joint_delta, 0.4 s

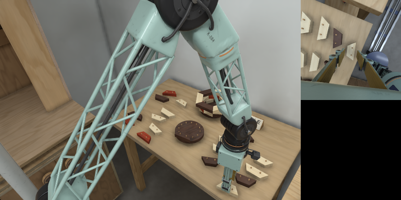R joints 24 34 127 0 19 54, 578 -246 65, 0 0 -100, -98 -20 0, 53. Torso joints 155. Base. Camera 44 -459 927, 52 62 -60, 70 -71 -13

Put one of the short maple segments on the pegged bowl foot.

R500521503495476506500 B500500500
